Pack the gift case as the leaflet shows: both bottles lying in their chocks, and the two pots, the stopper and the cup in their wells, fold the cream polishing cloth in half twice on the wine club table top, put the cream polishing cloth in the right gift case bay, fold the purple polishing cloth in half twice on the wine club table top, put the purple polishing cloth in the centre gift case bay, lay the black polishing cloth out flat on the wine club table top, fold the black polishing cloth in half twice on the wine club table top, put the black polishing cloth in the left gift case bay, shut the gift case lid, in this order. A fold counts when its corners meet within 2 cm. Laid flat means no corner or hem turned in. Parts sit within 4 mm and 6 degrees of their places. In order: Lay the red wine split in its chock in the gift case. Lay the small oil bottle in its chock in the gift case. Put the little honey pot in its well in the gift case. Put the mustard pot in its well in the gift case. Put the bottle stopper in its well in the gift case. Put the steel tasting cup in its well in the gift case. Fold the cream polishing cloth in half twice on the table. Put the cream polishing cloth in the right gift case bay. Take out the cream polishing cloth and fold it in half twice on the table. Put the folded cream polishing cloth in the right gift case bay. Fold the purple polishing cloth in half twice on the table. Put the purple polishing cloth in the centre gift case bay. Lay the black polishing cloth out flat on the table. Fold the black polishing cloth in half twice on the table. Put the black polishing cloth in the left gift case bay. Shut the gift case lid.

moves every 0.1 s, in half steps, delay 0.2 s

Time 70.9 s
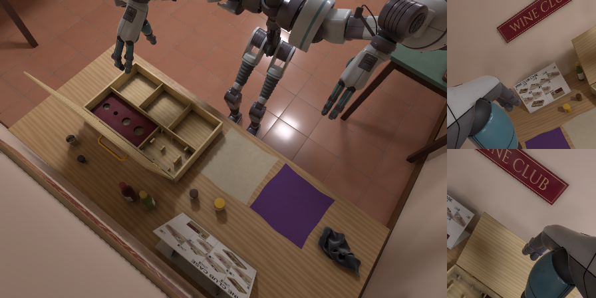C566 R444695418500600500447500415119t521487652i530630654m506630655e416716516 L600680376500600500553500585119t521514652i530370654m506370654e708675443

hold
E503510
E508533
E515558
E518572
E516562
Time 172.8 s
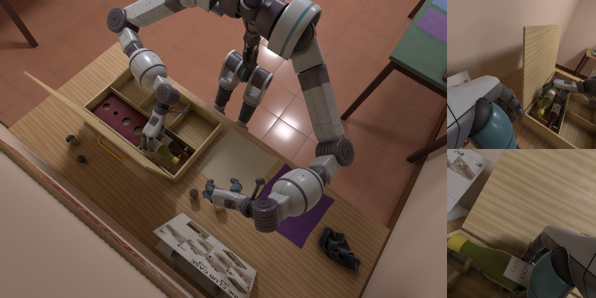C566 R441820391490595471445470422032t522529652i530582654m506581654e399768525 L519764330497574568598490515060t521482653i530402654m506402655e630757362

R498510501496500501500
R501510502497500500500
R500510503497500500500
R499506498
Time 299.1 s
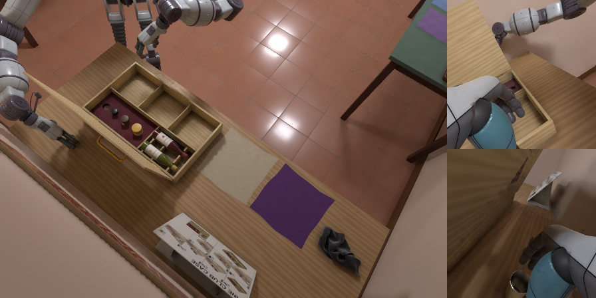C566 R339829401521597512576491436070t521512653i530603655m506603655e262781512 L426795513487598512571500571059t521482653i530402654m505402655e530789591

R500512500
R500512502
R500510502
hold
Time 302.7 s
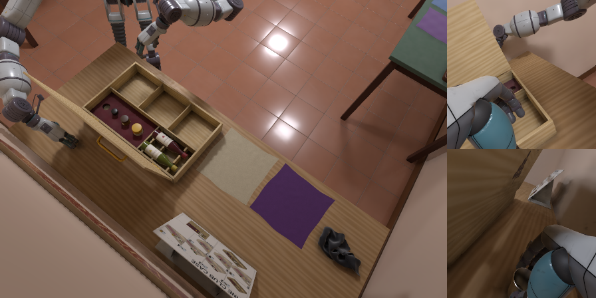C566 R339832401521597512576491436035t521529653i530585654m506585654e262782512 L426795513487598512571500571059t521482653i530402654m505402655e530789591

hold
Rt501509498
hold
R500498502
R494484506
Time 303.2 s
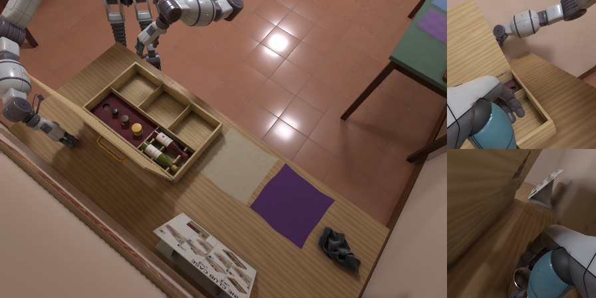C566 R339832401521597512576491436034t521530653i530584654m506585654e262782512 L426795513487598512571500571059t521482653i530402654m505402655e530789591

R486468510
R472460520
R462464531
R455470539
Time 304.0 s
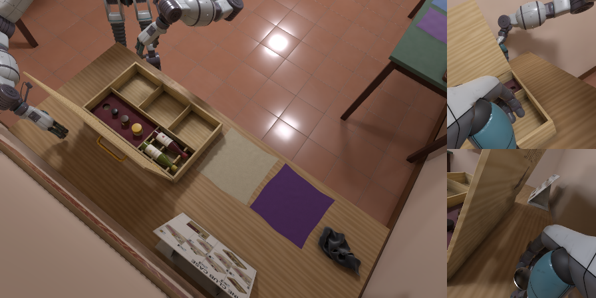C566 R328822410521597511576491436034t521530653i530584654m506585654e251778520 L426795513487598512571500571059t521482653i530402654m505402655e530789591

R451478545
R461482553502506500500t501513497
R473478560502514500500
R481478564500518500500
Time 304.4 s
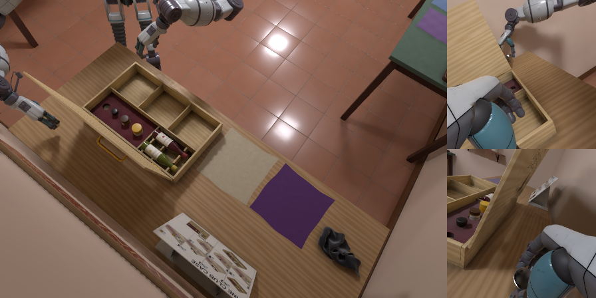C566 R318818420521597511576491435034t522530653i530584654m505585654e239774529 L426795513487598512571500571059t521482653i530402654m505402655e530789591

R485476566500520500500
R485474564500520500500
R485474564502520498500
R489476562502522498500
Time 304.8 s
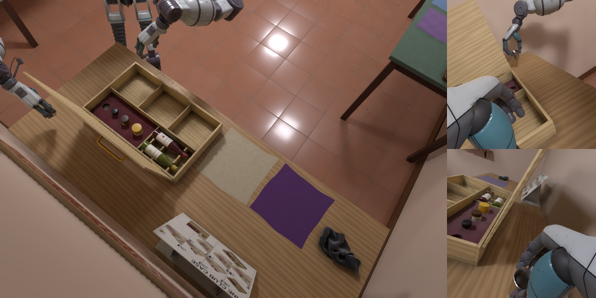C566 R314813433522597508566491426034t522530653i530584654m505585654e227766542 L426795513487598512571500571059t521482653i530402654m505402655e530789591

R499480560500524498500
R521482554500526500500
R541484549502530500500
R553486547502532500500
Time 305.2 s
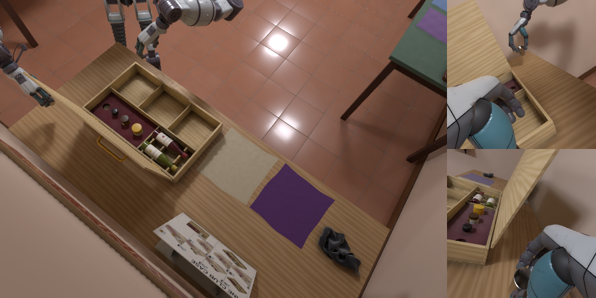C566 R313809445523597504553491416034t522531653i530584654m505585654e218754554 L426795513487598512571500571059t521482653i530402654m505402655e530789591

R553486547500532500500
R551484545500532500500e500500498
R549482545500532500500
R549484545500532500500
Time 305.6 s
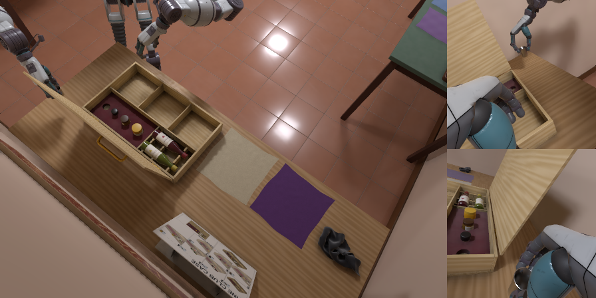C566 R323806455523597499533491406034t522531653i530584654m505585654e216751557 L426795512487598512571500571059t521482653i530402654m505402655e530789591

R551488541500532500500
R556494523500528500500
R564500503500524500500
R570504491502522500500
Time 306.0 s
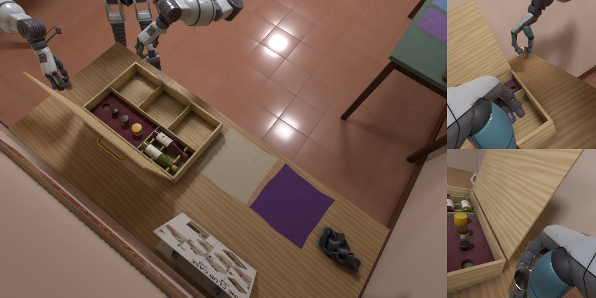C566 R333803463523597493511491401034t522531653i530584654m505585654e218755555 L426795513487598512571500571059t521482653i530402654m505402655e530789591

R574506485502520500500
R574504485502520502500
R574502485500520502500t500512497m501496499
R572502485500520502500e591562428
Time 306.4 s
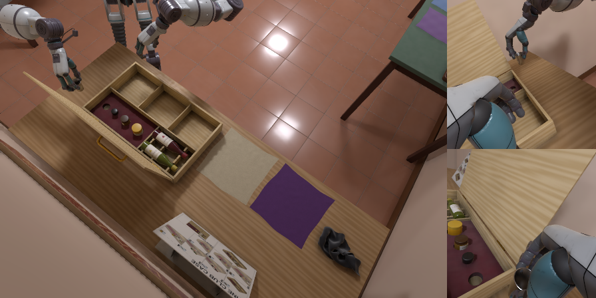C566 R347803461523597490495491401034t522531653i530584654m505585654e230773543 L426795512487598512571500571059t521482653i530402654m505402655e530789591

R572504483500520502500e593552432
R566514477500518502500
R562526471500514500500
R556538469500510500500
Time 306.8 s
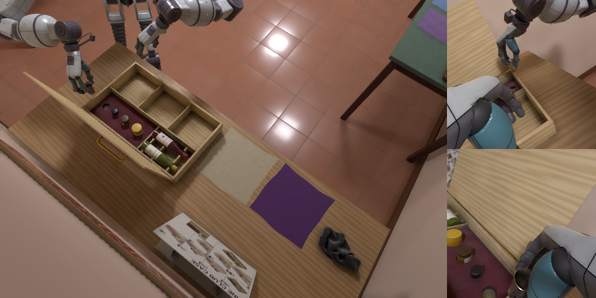C566 R361803458521597487480491402034t521530653i530584654m506585654e248786529 L426795513488598512571500571059t521482653i530402654m505402655e530789591

R550542469500510500500t501510498i499493499
R532552479t501512498
R514562492t501513497i499492498e510520508
R500556500
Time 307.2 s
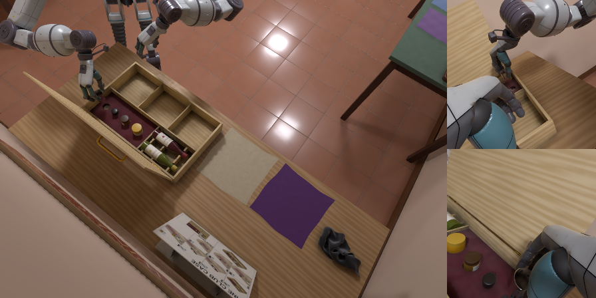C566 R372811452520597486473492404034t521530653i530584655m506585654e263795522 L426795513487598512571500571059t521482653i530402654m505402655e530789591

R496538502500500500500
R498516500
hold
hold
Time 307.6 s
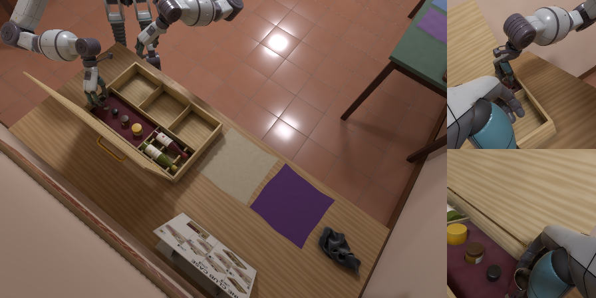C566 R372820451519597486472491404034t521530653i530584654m506585654e264798524 L426795513487598512571500571059t521482653i530402654m505402655e530789591

hold
hold
R500504502
R500508502
R500512502
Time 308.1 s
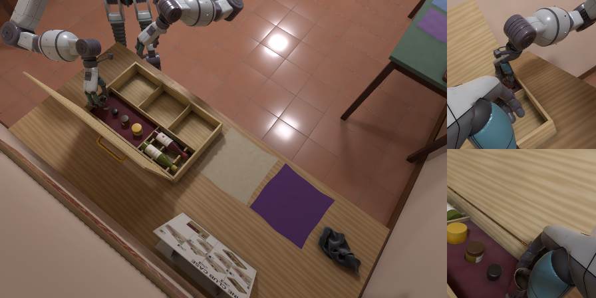C566 R373821451519597486472491404034t521530653i530584654m506585654e264799524 L426795513487598512571500571059t521482653i530402654m505402655e530789591

R500510502
R500510502
R500510500
R500512500
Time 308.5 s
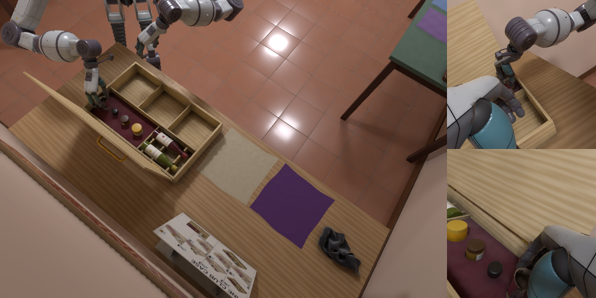C566 R373823452519597486472492404034t521530653i530584654m506585654e264800525 L426795513487598512571500571059t521482653i530402654m505402655e530789591

R500512500
R500510502
R500510502
R500510502
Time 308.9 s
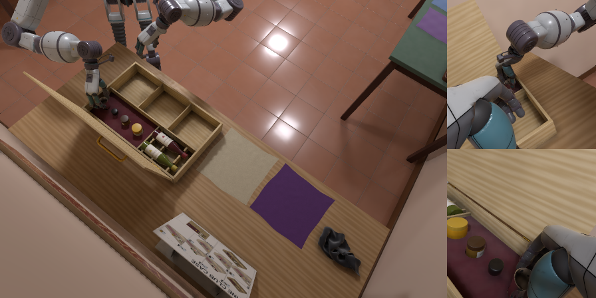C566 R373825452519597486472492404034t521530653i530584654m506585654e263800526 L426795513487598512571500571059t521482653i530402654m505402655e530789591

R500512500
R502512500
R502512500
R500512500
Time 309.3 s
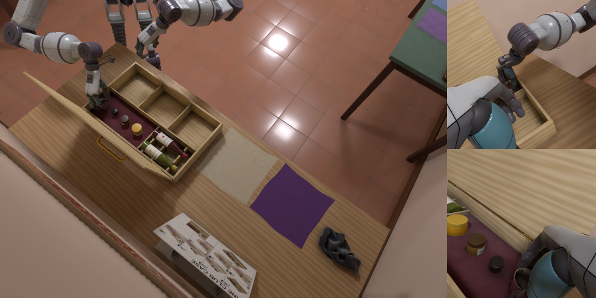C566 R372828452519597486472492404034t521531653i530584654m506585654e263801527 L426795513487598512571500571059t521482653i530402654m505402655e530789591

R500510500e498498502
R500506500e498496500
R500498500e500502500
hold
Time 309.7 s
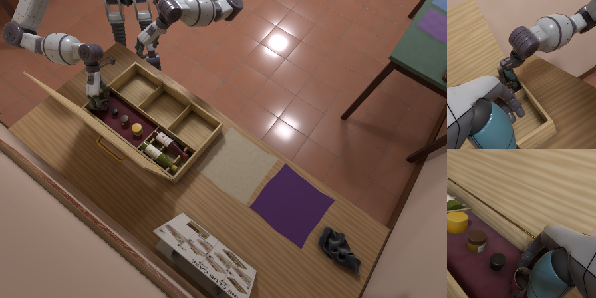C566 R373830452519597486472491404034t521531653i530584654m506585654e263802527 L426795513487598512571500571059t521482653i530402654m505402655e530789591

hold
hold
hold
hold
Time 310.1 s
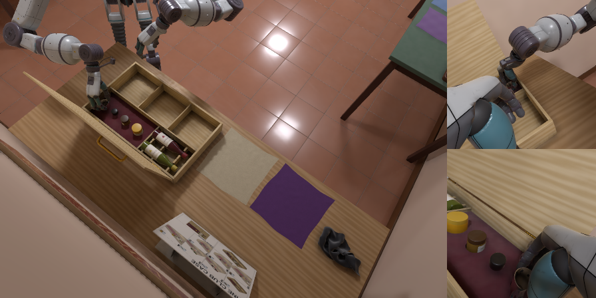C566 R373830452519597486472491404034t521531653i530584654m506585654e263802527 L426795513487598512571500571059t521482653i530402654m505402655e530789591

Rt501509498i500493498
R500500502t501504500i500497500m500498500
Rt500499500i500501500m500501500
hold
Rt500499500i500501500m500501500
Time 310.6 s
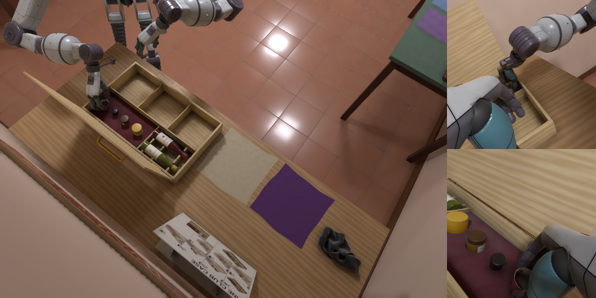C566 R373830452519597486472491404035t521530653i530585655m506586655e263802527 L426795513487598512571500571059t521482653i530402654m505402655e530789591

Ri500501500m500501500
Rt500497500i500502500m500503500
Rt500494500i500507500m500507500
Rt500491500i500511500m500509500
Ri500508500m500506500
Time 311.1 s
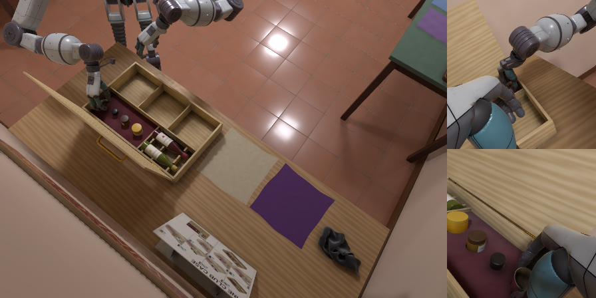C566 R373830452519597486472492404039t521529653i530587655m506588655e263802527 L426795513487598512571500571059t521482653i530402654m505402655e530789591

hold
hold
hold
hold
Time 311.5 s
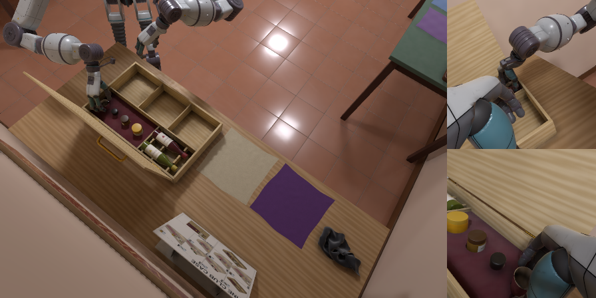C566 R373830452519597486472492404056t521520653i530597655m506596655e263802527 L426795513487598512571500571059t521482653i530402654m505402655e530789591

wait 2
R500486498 L510500498500496500500
R500470498 L520500494500490498500i500501500
R502454500 L530498490498486496500
R502448502i500499500 L534498487498482496500t500499500i500502500m500501500
R498444504500498502500e502478480 L538498485498480496500i500501500
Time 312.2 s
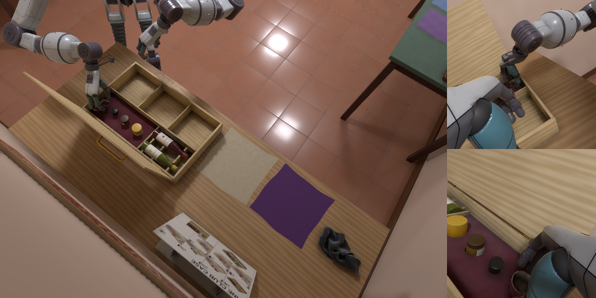C566 R372826451520597486472491404056t521520653i530597655m506596655e264801527 L428795512488599512568500574059t521482653i530402654m505402655e531788592

R492444506502494504500t500501500m500499500e494472480 L540500487498480496500i500501500
R484448512504488506500i500499500e482466486 L540498487498482496500t500497500i500502500m500501500
R476454518506484508500t500502500i500498500m500498500e472464492 L538498487498482496500t500499500i500501500m500501500
R470452522506482510500t501503500i500498500 L538498487498482496500t500497500i500502500m500501500
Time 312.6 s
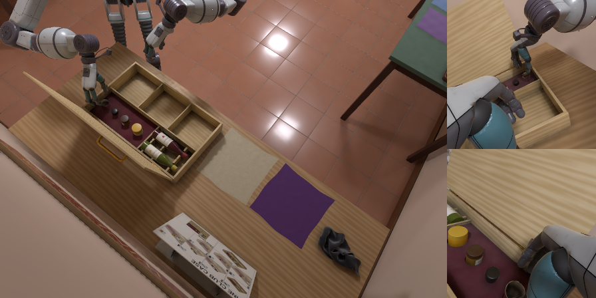C566 R372815453518597487475492403055t521520653i530596655m506596655e263797523 L436795509489599509557499582058t521481653i530403654m505403655e534785597

R470452522506482510500t501507499i500495499m500498499 L538500489498480494500t500494500i500504500m500503500
R472450520506480508500t500500501i500499500m500499500 L540500487498480494500t500499500i500501500m500501500
R472456518506480508500t500504500i500496500m500498500 L540502485498480496500t500496500i500503500m500502500
R464468517506482508500t500498500i500501500m500499500 L540502485500482496500t500502500i500499500
